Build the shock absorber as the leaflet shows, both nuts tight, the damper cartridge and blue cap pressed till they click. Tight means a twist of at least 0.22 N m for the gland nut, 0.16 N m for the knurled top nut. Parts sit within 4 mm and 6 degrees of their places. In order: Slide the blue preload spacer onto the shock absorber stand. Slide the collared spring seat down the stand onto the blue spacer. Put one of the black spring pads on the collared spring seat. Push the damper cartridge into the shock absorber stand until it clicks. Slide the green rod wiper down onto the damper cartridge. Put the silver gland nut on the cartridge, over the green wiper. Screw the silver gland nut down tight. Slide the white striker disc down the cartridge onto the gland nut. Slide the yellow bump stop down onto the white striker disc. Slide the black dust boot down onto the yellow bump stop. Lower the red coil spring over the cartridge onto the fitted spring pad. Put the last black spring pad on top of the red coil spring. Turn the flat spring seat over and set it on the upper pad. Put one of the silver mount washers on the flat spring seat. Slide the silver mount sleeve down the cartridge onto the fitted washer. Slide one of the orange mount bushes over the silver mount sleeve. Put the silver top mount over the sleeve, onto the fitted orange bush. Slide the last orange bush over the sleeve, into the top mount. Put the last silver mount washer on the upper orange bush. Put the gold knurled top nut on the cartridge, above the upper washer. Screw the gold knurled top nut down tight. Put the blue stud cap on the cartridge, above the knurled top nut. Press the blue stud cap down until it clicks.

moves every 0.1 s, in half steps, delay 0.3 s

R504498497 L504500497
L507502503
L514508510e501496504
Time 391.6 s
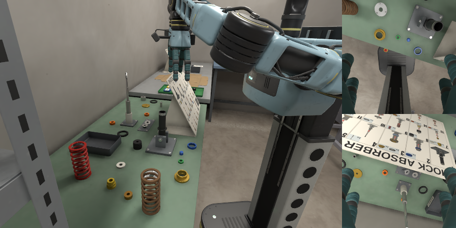C524 R505531512503600498515498401112t519434631i519566631m481566631r481434631e577485535 L509535412499600504490496599112t519566631i519434631m481434631r481566631e535506347

L520530521500496500500e503488504
L528558530500486500500t500499500i500501500m500501500r500499500e504484501
L529592538500476500500t500488500i500512500m500512500r500488500e499502504
L532620543502468500500t500488500r500488500e492522512
L532634545502462500500t500489500i500511500m500511500r500489500e487542519
L534640543502460502500t500489500i500511500m500511500r500489500
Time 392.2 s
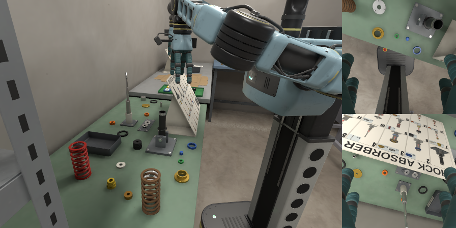C524 R505531512503600498515498401112t519434631i519566631m481566631r481434631e577485535 L512541416499600503486497599112t519565631i519435631m481435631r481565631e535505348

L536640540502458502500t500489500i500511500m500511500r500489500
L536642540502458502500t500489500i500511500m500511500r500489500
L535642538502458500500t500496500i500510500m500510500r500490500
L535644538502458500500t500496500i500504500m500504500r500496500
L533646537502458500500t500496500i500504500m500504500r500496500
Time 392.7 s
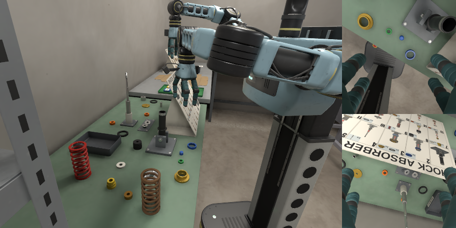C524 R505531512503600498515498401112t519434631i519566631m481566631r481434631e577485535 L517565425498600503464496593079t519546631i519452632m481452632r481548632e533511351

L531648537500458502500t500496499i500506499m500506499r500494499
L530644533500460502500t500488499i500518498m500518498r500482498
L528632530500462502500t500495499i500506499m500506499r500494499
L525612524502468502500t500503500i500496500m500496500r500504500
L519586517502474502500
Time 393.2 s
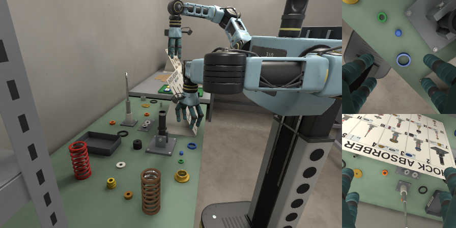C524 R505531512503600498515498401112t519434631i519566631m481566631r481434631e577485535 L523593433498600502439497579061t519538631i519461631m481461631r481539631e532524358

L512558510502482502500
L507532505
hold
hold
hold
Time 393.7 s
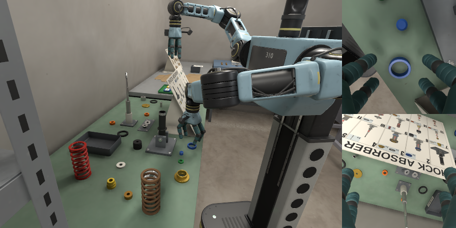C524 R505531512503600498515498401112t519434631i519566631m481566631r481434631e577485535 L528615438497600502423496564059t519538631i519463631m481463631r481537631e534536366

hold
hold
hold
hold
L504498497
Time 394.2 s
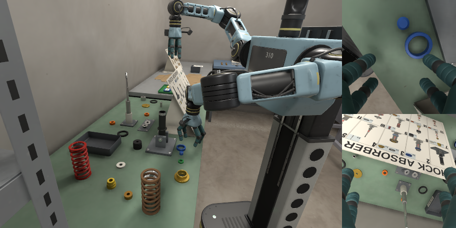C524 R505531512503600498515498401112t519434631i519566631m481566631r481434631e577485535 L528617439496600502422496563060t519538631i519462631m481462631r481538631e534536366

hold
hold
L502498498
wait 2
L500490498500494500500
L497484496500486500500
L495484497500472500500
L495488497500460500500
L495490497500452500500
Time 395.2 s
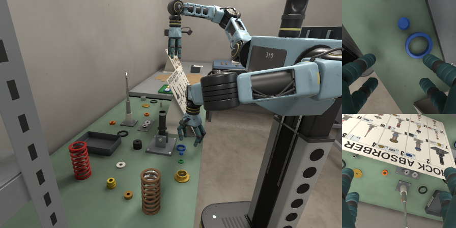C524 R505531512503600498515498401112t519434631i519566631m481566631r481434631e577485535 L528616439496600502422496562060t519538631i519462631m481462631r481538631e534536365

L495492497500450500500
L495494497500448500500
L495496497500448500500
L495496497500448500500
L493498497500448500500
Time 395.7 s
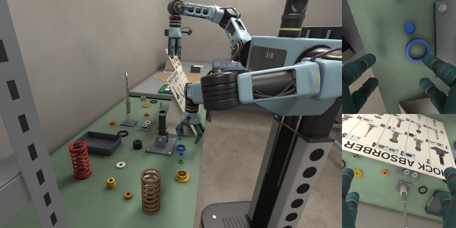C524 R505531512503600498515498401112t519434631i519566631m481566631r481434631e577485535 L526614439496600501406496535060t519538631i519462631m481462631r481538631e533536364

L493498497500448500500
L493498497500448500500
L495498495500448500500
L495498495500448500500
L495500495500448502500
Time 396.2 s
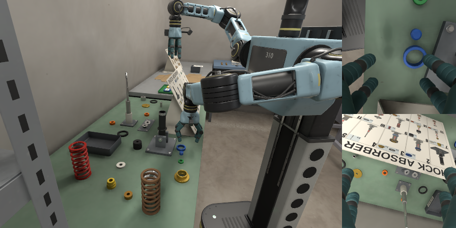C524 R505531512503600498515498401112t519434631i519566631m481566631r481434631e577485535 L524613439496600500400496503060t519538631i519462631m481462631r481538631e534537364

L493502495500448502500
L495502497500448500500
L495502497500448500500
L495504497500448500500
L495504497500448500500i500501500m500501500r500499500
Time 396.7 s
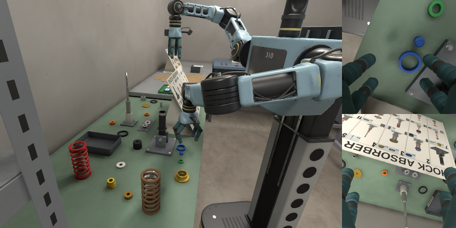C524 R505531512503600498515498401112t519434631i519566631m481566631r481434631e577485535 L521613439496600498407496464060t519538631i519462631m481462631r481538631e534538363

L497506496500448500500t500494500i500509500m500509500r500491500
L497506496500448500500t500497500i500503500m500503500r500497500
L499506496500448500500t500492500i500512499m500512499r500488499
L500506498500448500500t500500501i500498500m500498500r500502500
L500506498500448500500t500501500i500497500m500497500r500503500
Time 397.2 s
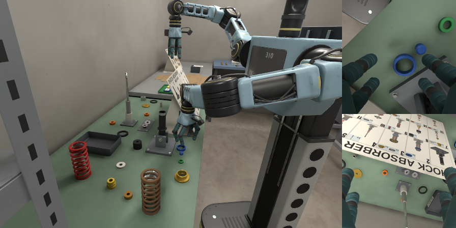C524 R505531512503600498515498401112t519434631i519566631m481566631r481434631e577485535 L520615438498600497425496434052t519535631i519467631m481467631r481533631e534539363

L500506498500452502500
L500504498500464502500
hold
hold
hold
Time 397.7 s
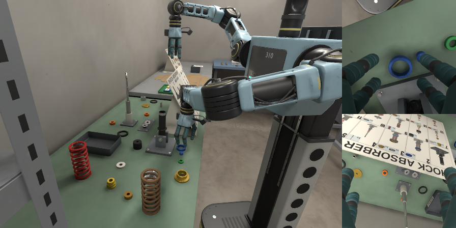C524 R505531512503600498515498401112t519434631i519566631m481566631r481434631e577485535 L518616438498600496451496413052t519534631i519466631m481466631r481534631e535541363

hold
hold
L504514497500502500500
L503528495500504500500
L505542495
L504548497500504500500
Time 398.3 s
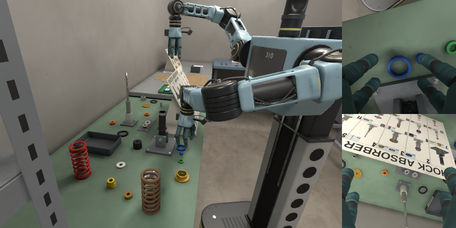C524 R505531512503600498515498401112t519434631i519566631m481566631r481434631e577485535 L518616438498600496454496411053t519534631i519466631m481466631r481534631e535541363

L504542497
L504534499
L504520499
hold
L504504499
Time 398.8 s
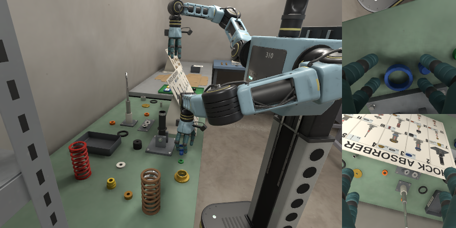C524 R505531512503600498515498401112t519434631i519566631m481566631r481434631e577485535 L519625437499600496452496412053t519534631i519466631m481466631r481534631e536545365

hold
L502500500
Lt500495500i500505500m500505500r500495500
hold
Lt500495500r500495500
Lt500495500i500505500m500505500r500495500
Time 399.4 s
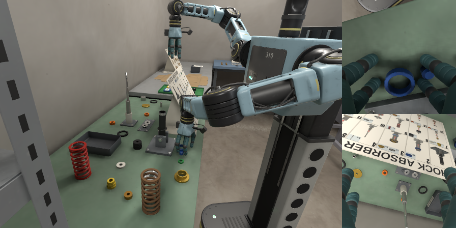C524 R505531512503600498515498401112t519434631i519566631m481566631r481434631e577485535 L519626438499600496452496412052t519534631i519466631m481466631r481534631e536546365

Lt500495500i500505500m500505500r500495500
Lt500497500
Lt500496499i500506499m500507499r500493499
Lt500489497i500518495m500520495r500481495
Lt500483494i500526490m500529490r500472490
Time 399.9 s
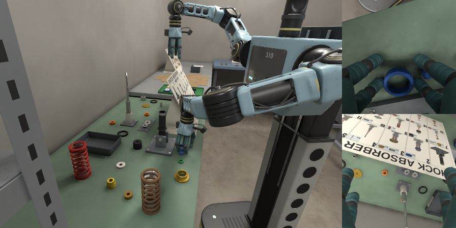C524 R505531512503600498515498401112t519434631i519566631m481566631r481434631e577485535 L519626438499600496452496412037t519526631i519473631m481471631r481528631e536546365

Lt500504501i500496501m500503500r500498500
Li500487504
Lm500503500
Lm500504500
Lm500505500r500496500
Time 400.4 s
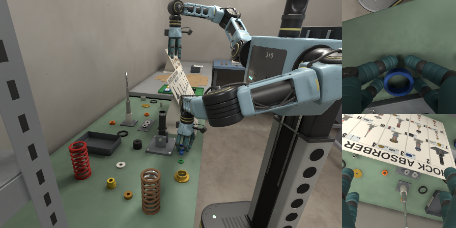C524 R505531512503600498515498401112t519434631i519566631m481566631r481434631e577485535 L519626438499600496452496412016t519518629i519486628m481472631r481527631e536546365

L502496498r500495500
L502490498m500506499
L502484500m500506499r500494499
L504474499m500507499
L504468499r500493498
L502474498m500508499r500492498
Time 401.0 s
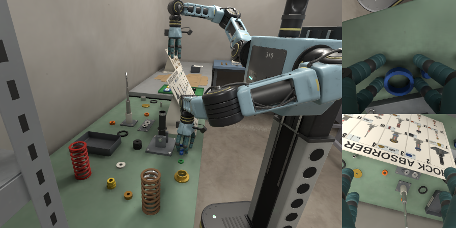C524 R505531512503600498515498401112t519434631i519566631m481566631r481434631e577485535 L519626438499600496452496412034t519525631i519475631m481472632r481528632e536546365

hold
L502492498m500509498r500492498
hold
Lm500510498r500491498
hold
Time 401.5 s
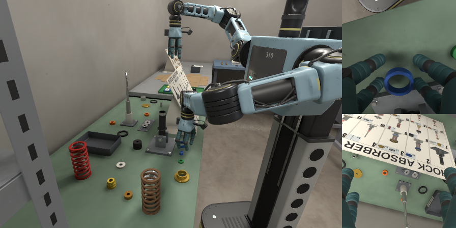C524 R505531512503600498515498401112t519434631i519566631m481566631r481434631e577485535 L519621438498600496452496412034t519525631i519475631m481472632r481527632e535544364

L502496500r500490497
L502482498m500511497
L502460498500502500500r500489497
L498434498500510500500
L494412499500520500500m500511497
L487392498500532500500m500512497r500488498
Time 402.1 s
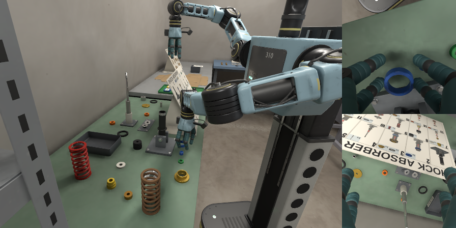C524 R505531512503600498515498401112t519434631i519566631m481566631r481434631e577485535 L519620438499600496452496412034t519525631i519475631m481473632r481527631e535543364

L484378499500542500500
L478372500500546500500r500487497
L474370501500548500500m500513496
L464370502500550500500r500486497
L456372502500550498500
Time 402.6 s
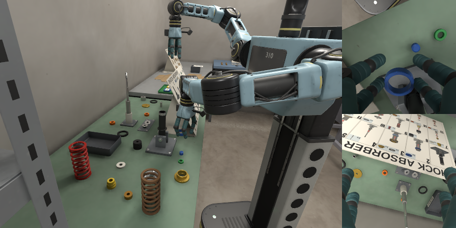C524 R505531512503600498515498401112t519434631i519566631m481566631r481434631e577485535 L517603438498600496440496420034t519525631i519475631m481473631r481527631e533535361

L444376504500550498500
L436384503500550500500m500514496r500485496
L423406503500546500500
L419436502500542500500r500484496
L431474502500534502500
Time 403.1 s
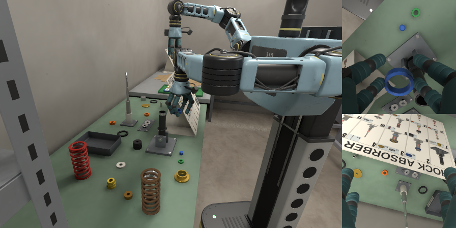C524 R505531512503600498515498401112t519434631i519566631m481566631r481434631e577485535 L509576439497600497415496447034t519525631i519475631m481473631r481527631e532521364

L451504501500526502500m500515496r500483496
L473514499
L487512498500508502500
Lm500516496r500483495
Lr500482495
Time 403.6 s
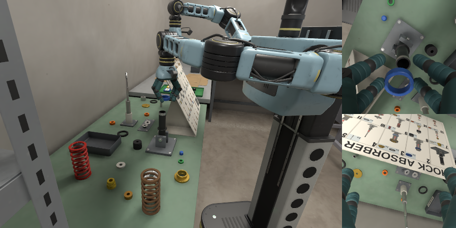C524 R505531512503600498515498401112t519434631i519566631m481566631r481434631e577485535 L496567439497600498405497470034t519525631i519475631m481473631r481527631e533518371

hold
Lm500517496
L504500497r500481495
L504512497
L506528497m500518495
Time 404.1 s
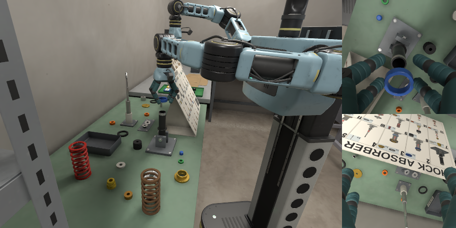C524 R505531512503600498515498401112t519434631i519566631m481566631r481434631e577485535 L495568439496600498404496472034t519525631i519475631m481473631r481527631e533518371

L504546499r500481494
L504556499m500519495
L504554499
L502546500m500520495
L502532498r500480494
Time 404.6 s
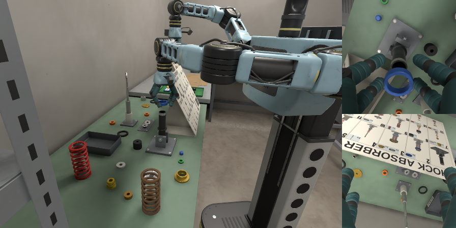C524 R505531512503600498515498401112t519434631i519566631m481566631r481434631e577485535 L495574439496600498404496472034t519525631i519475631m481473631r481526631e533521371

L502520498m500521495
L504514497m500521494
L504516497
L502526498
L502538498m500522493r500479493
